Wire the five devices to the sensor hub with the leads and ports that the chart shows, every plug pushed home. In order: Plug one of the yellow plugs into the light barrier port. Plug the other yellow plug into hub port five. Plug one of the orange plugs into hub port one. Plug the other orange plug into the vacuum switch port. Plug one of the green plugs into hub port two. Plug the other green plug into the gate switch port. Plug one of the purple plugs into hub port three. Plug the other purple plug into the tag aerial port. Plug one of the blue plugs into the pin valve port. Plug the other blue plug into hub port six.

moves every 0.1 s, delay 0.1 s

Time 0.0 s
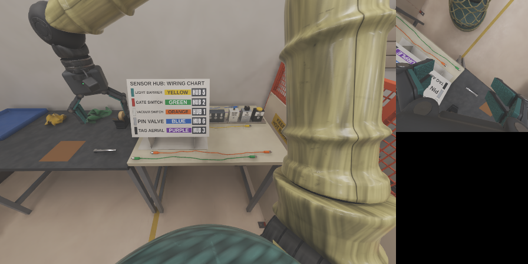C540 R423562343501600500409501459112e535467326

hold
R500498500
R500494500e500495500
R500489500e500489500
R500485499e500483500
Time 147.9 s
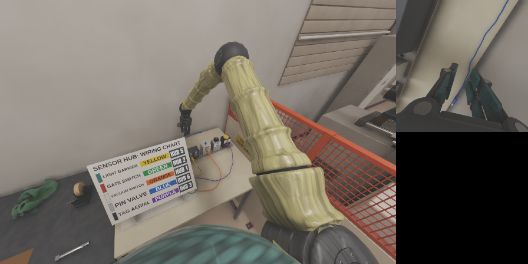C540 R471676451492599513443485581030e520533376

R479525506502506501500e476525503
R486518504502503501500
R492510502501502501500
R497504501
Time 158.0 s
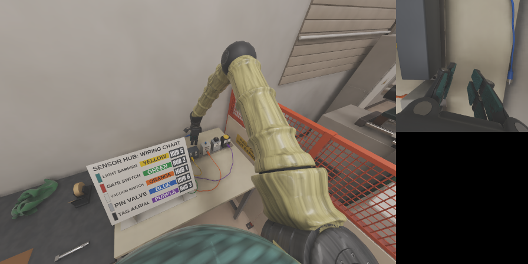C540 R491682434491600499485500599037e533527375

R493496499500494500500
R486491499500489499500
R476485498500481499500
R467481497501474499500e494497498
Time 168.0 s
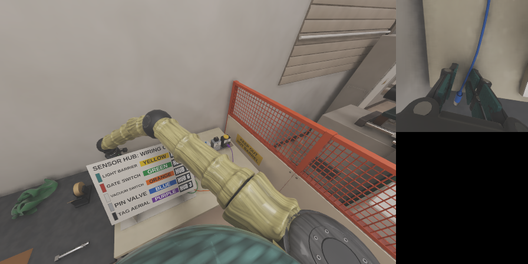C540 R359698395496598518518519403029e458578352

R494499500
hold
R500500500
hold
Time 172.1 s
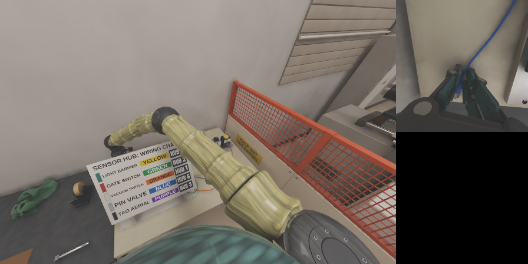C540 R369699395498600505517505402014e466578359

R500504500500500500493
hold
hold
hold
R502492500e506493504
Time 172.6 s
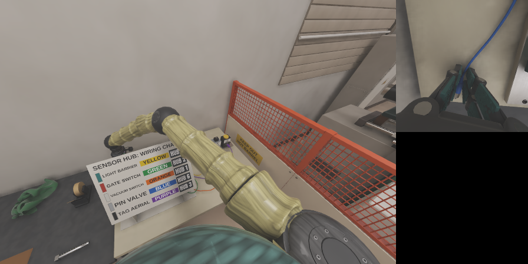C540 R369699395498600505517505402013e466578359

R504478500e508482507
R509460503e514465509
R517450503500499500500e520456512
R527448507e529453515
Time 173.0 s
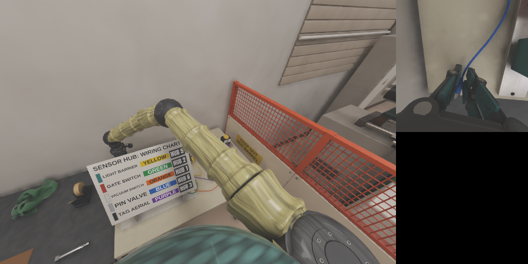C540 R373685396498600506518506402013e473565363

R535450511499498499500e536454516
R539454513499498499500e539458515
R539454513499498500500
R541455512
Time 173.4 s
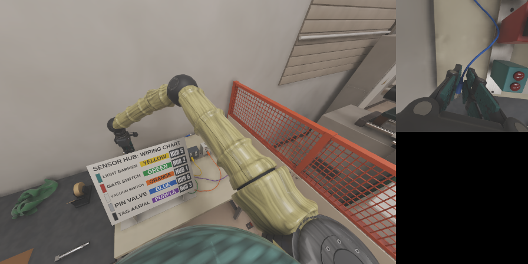C540 R388665400497600506520506402013e489546369

R544456512499499499500
R548460511e548465507
R551465511499501499500e550470507
R553471510499503499500e550473505
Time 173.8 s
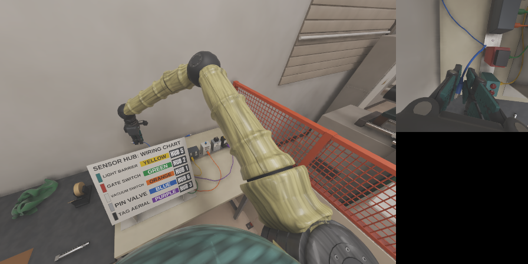C540 R408648405497600505520506402013e509530372

R555474508498504499500e551474502
R558478507498505499500e552477501
R560482506498506499500e552480499
R561485506498507499500e553482497
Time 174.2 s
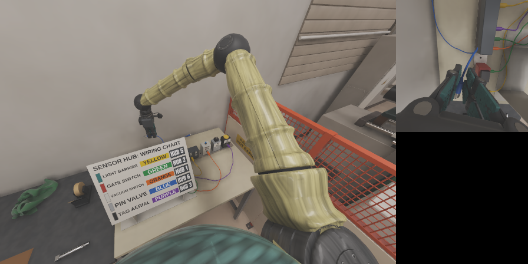C540 R433639408498600504513504401013e532520372

R562488505498507499500e553485496
R562488503498508499500e553486494
R562490501498508499500e552487492
R561491498498509498500e551489490
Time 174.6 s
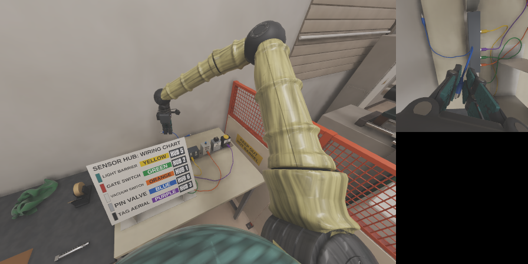C540 R459634409498600502502502400013e555513369

R561493496498510498500e551491488
R562495492497511498500e551492486
R562497488497512498500e551492484
R560499484497513498500e548493482
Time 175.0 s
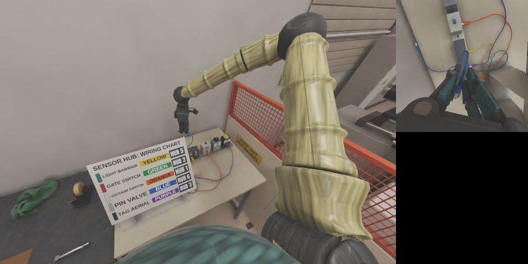C540 R484632406499600499486499401013e577510363

R559501480497514498500e547495480
R557503476496515497500e545496479
R556505474496515496500e542497479
R555508472496516496500e540498478
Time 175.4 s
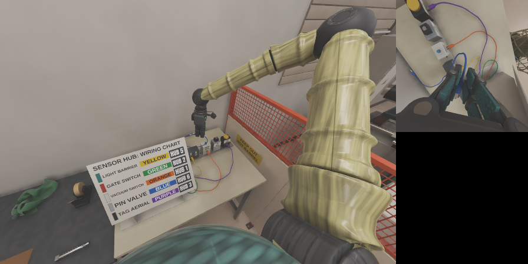C540 R509633396501600494465495406013e597508354

R552510470496516496500e538499477
R551513469497516496500e536500477
R550515469497516496500e534501477
R549519468498516496500e532502478
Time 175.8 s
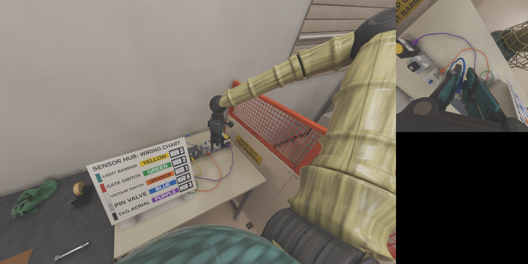C540 R531638383503599490444493417013e614508343

R548522468498516496500e529503479
R546525468499517496500e525503480
R544528468499516496500e521503482
R541530468500515496500e517503485
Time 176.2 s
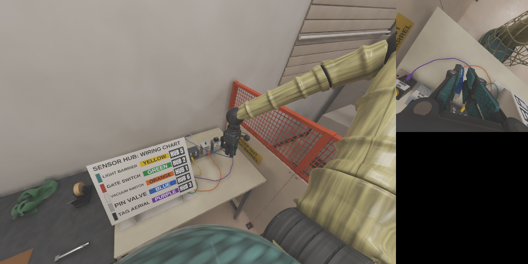C540 R550649369505599487426495433013e626511334

R538530470500514497500e513502488
R532527475500513497500e508501493
R525522480500510498500e495492499
R518516485500507498500e480482505
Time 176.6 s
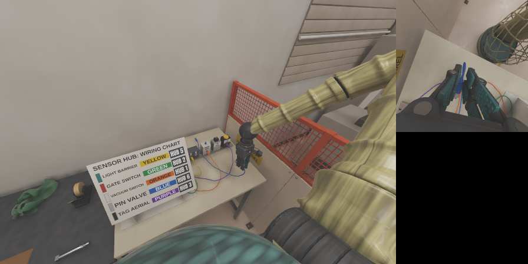C540 R564660359505599486415497448013e629510331

R511510490500505498500e475480508
R505504495e484488506
Re494495502
hold
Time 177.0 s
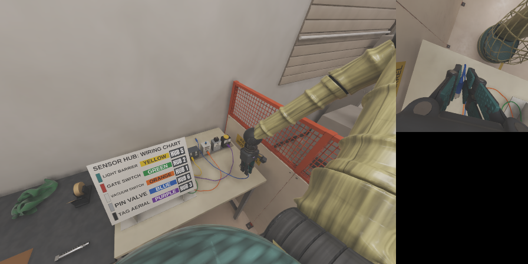C540 R568663356506599486412499452013e623505333

R500500500
hold
hold
R498499499501500500500
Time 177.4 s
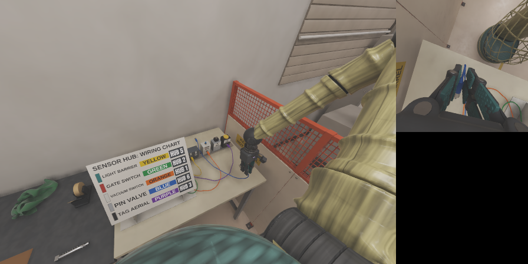C540 R568663356506599486412499452013e622505333

hold
R499500500
hold
hold
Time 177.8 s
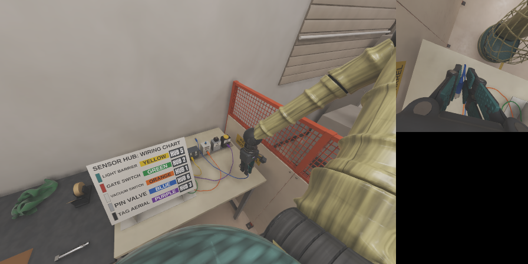C540 R567663356506599487412499452013e622505333

R499499499
R498503502
R497510508502501501500
R495520518503503501500e499517517
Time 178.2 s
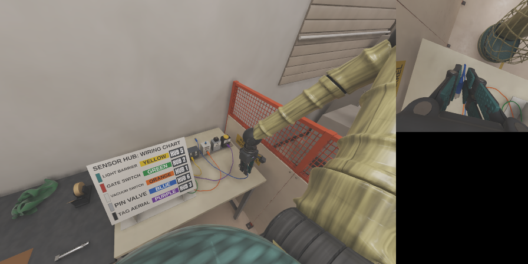C540 R567664357506599487412499452013e621505334

R492528527505504502500e497526524
R489532533506504502500e494529527
R486531537506504503500e492530527
R483526541505503503500e489527526
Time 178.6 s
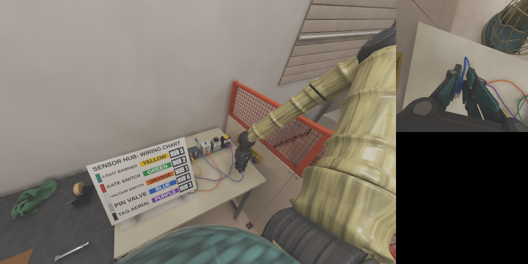C540 R563676368503600493410500457013e619515343

R481520543505502502500e486524524
R479515545e485520522
R478511546503501501500e482518521
R477507545e480515520
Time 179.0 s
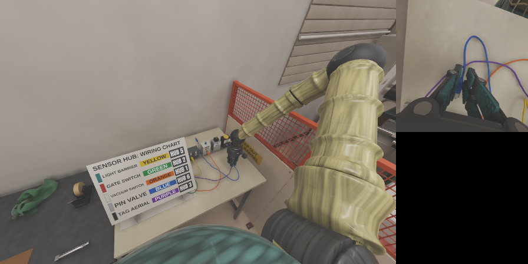C540 R554686390501600498409501459013e611528357

R478505542502500502500e482514517
R481504537e485512514
R485503530502500501500e486511512
R488502523e489508509
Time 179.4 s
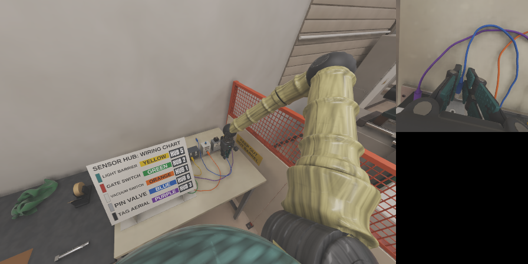C540 R546688406500600500409500460013e604533364

R491501516e493506506
R494500509
hold
hold
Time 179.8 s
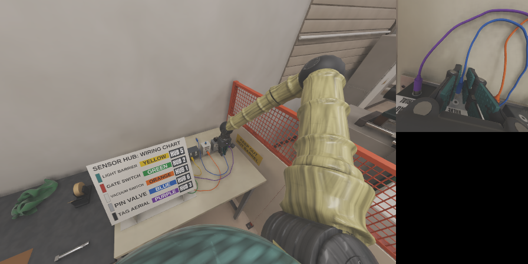C540 R544689411500600500408500460013e602535365

hold
hold
R500500500
R501500500
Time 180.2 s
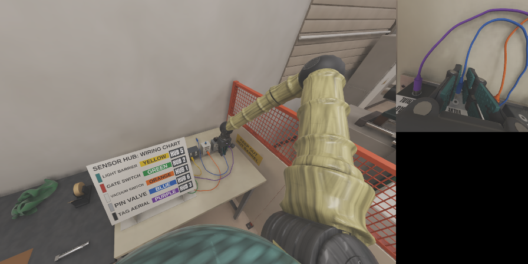C540 R544689411500600501409500460013e602535365

hold
hold
hold
R498499500
R496499501
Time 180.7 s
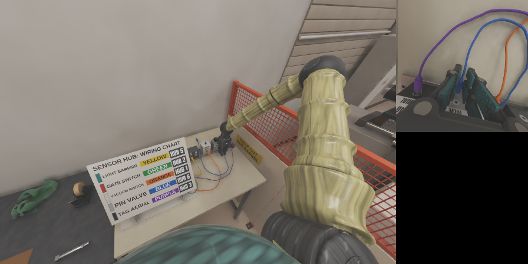C540 R544689411500600501409500460013e602535365

R495500502
R496500503
R497499504
R497499505
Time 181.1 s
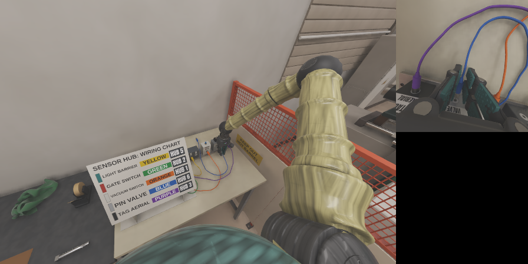C540 R543689412500600500409500460013e601536366

R497499505
R498499506501500500500
R497499507
R497499508
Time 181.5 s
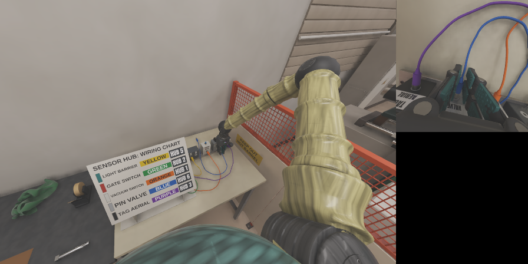C540 R542689414500600500409500459013e600536367

R496499508
R496500510
R496500509
R499500500500500500500
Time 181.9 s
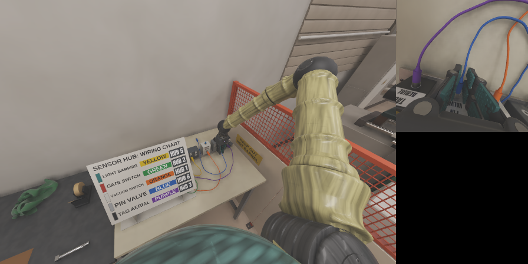C540 R541689415500600500409500459013e599537368

R500500501501500500500
hold
hold
hold
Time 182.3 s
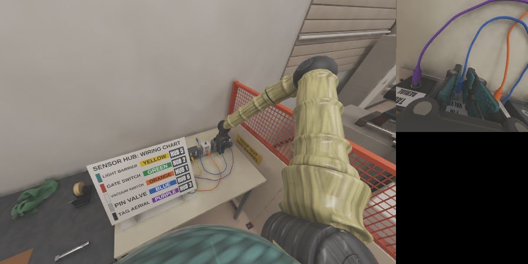C540 R542689415500600500409500459013e599536368

hold
R499500500500500500500
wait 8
R500500500500500500513
hold
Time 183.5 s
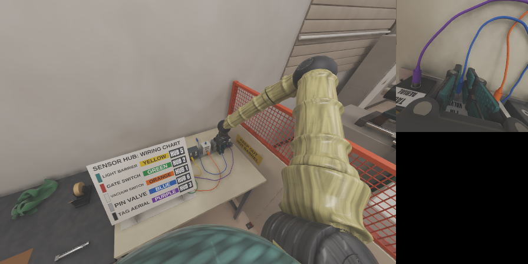C540 R541689415500600500409500459014e598536368

hold
R499499499
R500495498
R501486496501500501500
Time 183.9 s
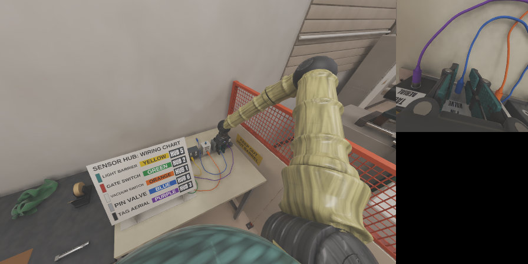C540 R541689415500600500409500459027e599536367

R502473495
R501457493500501500503e518477481
R496447497498501499506e516475480
R486446505497501499500e505478487
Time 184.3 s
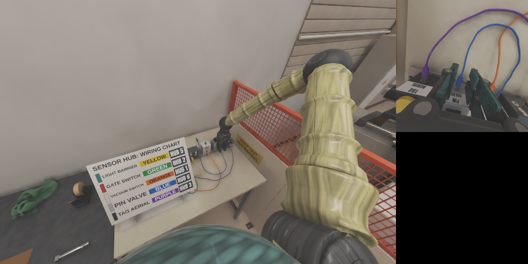C540 R542675413499600501408500460032e605526360

R475455517497501498503e489485499
R464473530497502498500
R457489538496504499500
R454499541497504499500e452513527
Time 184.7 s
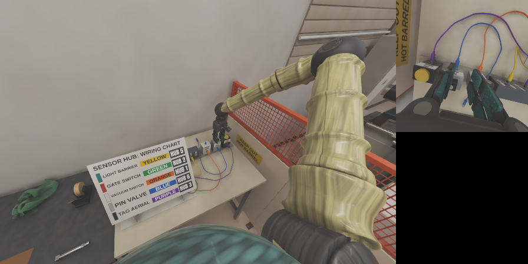C540 R531659422501600497407500463036e595524364

R455505541498504499504e452520527
R458513539499504500500e452525526
R462522538499504500500e454531524
R467533535499503500500e457538523
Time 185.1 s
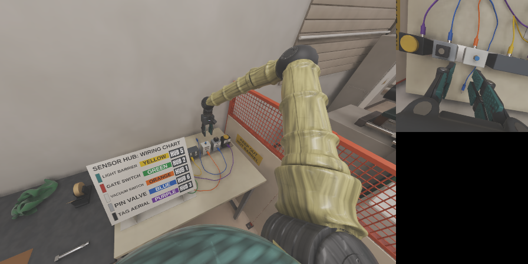C540 R513663439502600492405500468040e574534375

R474539530500503500500e462540520
R482537523500503500500e471535514
R489530516e479529510
R493522511e486521506
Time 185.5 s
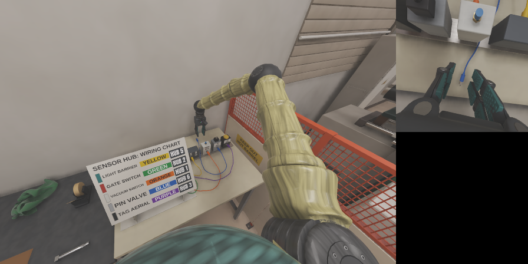C540 R503678451503599490404500473040e561550382

R495514507e492513503
R497506503501501500500
hold
hold
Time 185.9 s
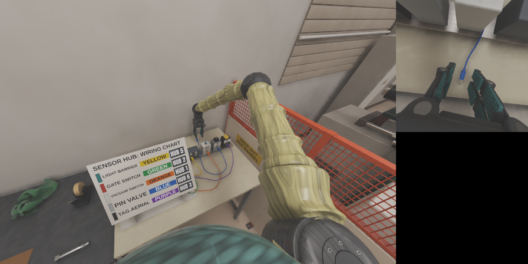C540 R501684454503599490404500473040e558553383

hold
R498507499500499500493
R496516498500499500488
R495523497
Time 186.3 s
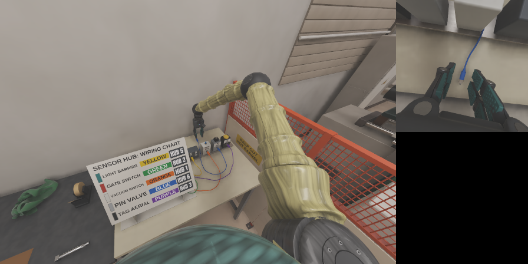C540 R501686454503600490404500473032e557555384

R495524497
R497522497
R499518497
R501514498e500510501
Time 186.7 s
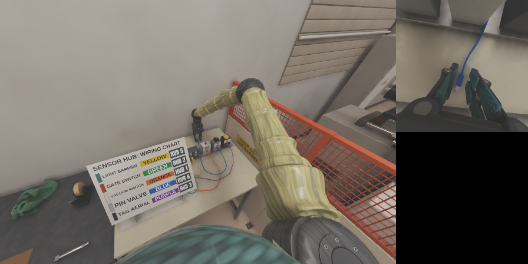C540 R499695453503599490404500473028e553561385

R500509499e501508501
R500505499e503505500
Re500501500
hold
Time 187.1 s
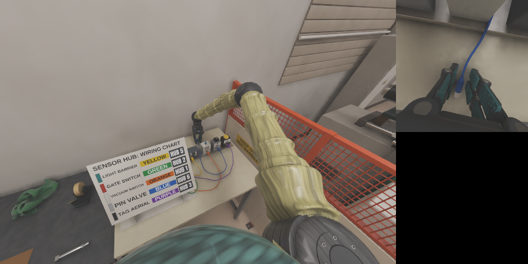C540 R499699452503600491404500473027e554564385

R499499500500499500473
R500499500
hold
hold
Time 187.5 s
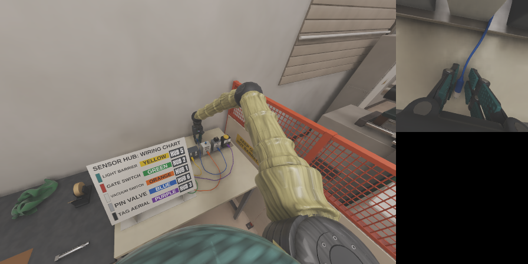C540 R499699452503600491404500472014e554563385

hold
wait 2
R500490498
R500477497
R500462495
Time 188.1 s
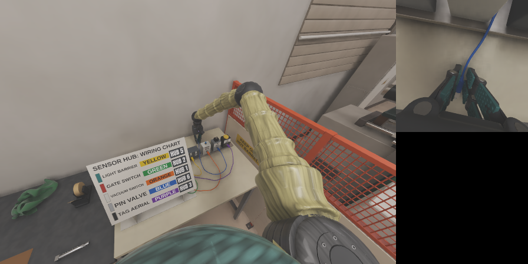C540 R500696452502600491404500472014e555559384

R500452492e515466493
R501447485e520460490
R503448477500499500500e522456487
R505453468499498500500e524456484
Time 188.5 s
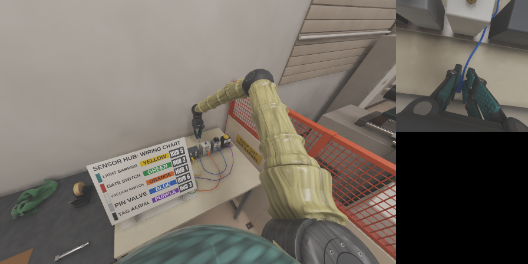C540 R500677447502600492404500472014e563542380

R507459460499498499500e524459483
R508464455499497499500e525461481
R508470451499497500500e523465481
R509478448498497500500e523470481
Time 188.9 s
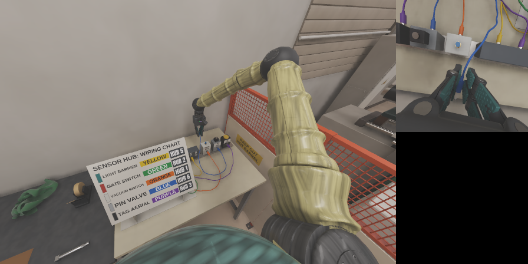C540 R503660430503600492405500468014e574525372

R511485446499497499500e521474482
R512494444499497499500e519478483
R512502444499497500500e515483486
R512510445499497500500e510488490
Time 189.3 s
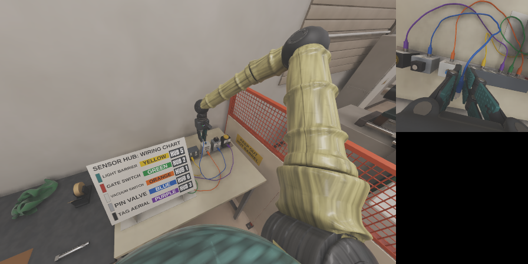C540 R508655407503600492407500464014e582514364

R512517447499497499500e504492494
R510528452499497499500
R507537460
R503546470e477515516
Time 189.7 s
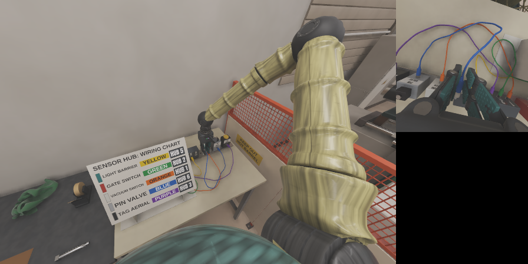C540 R512662388504600492408500460014e581512363

R498549481e473524520
R491543501
R484533518
R482520525
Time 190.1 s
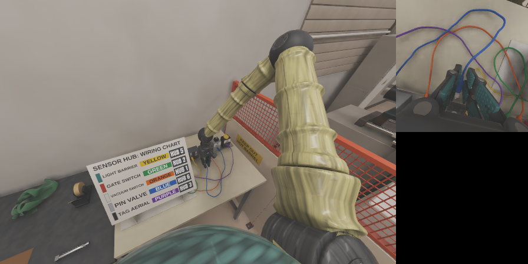C540 R510683382504600491408500460014e567524373

R484510525e495518509
R488504520e499514506
R493502513e498508503
R496501506e498502501
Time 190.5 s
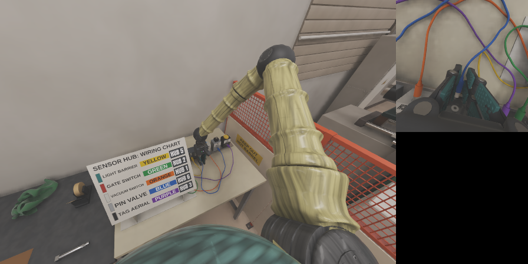C540 R505688391504600491408500460014e565530376

hold
hold
hold
R499499500
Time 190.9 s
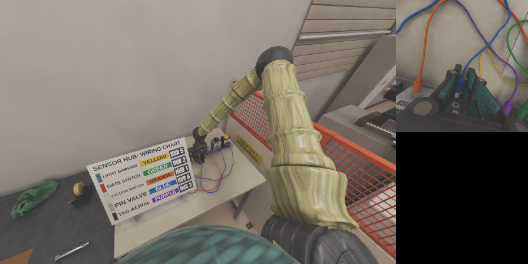C540 R504688392504600491408500460014e565530376

R497499501
R496499502
R495500503
R495500503
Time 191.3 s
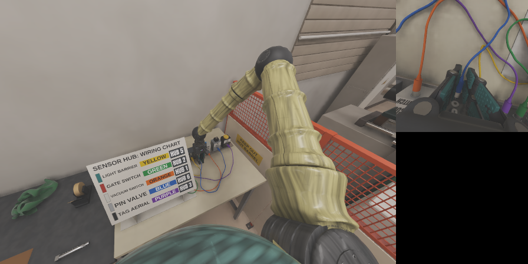C540 R503688393504600491408500460014e564531376

R496500504
R497500505
R498499505
R498499504
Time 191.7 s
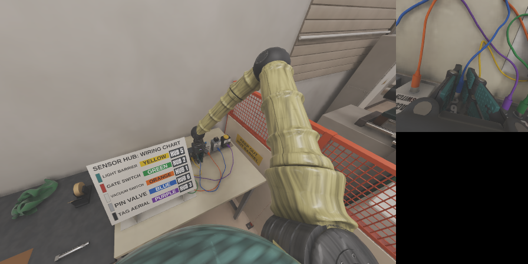C540 R501688395504600491408500460014e564532376

R497499504
R497499505
R496499506
R496499507
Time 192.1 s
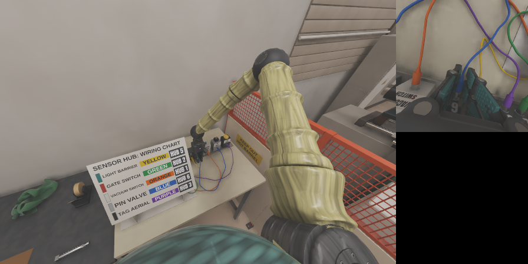C540 R501688396504599491408500460013e563532377

R496499508
R495499510
hold
R499500500500500500500
